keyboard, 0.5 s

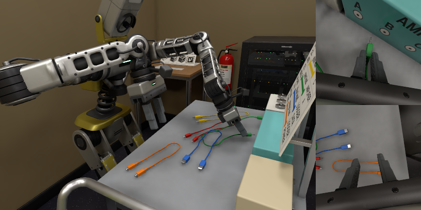R -8 264 547, 25 96 -15, -51 0 -86, 36. L 316 410 738, 56 82 -11, -18 0 -98, 11. Base. Camera 1292, -1 37 93, 100 3 0

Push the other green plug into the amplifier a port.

L> d8 r14 w32 e13 x5
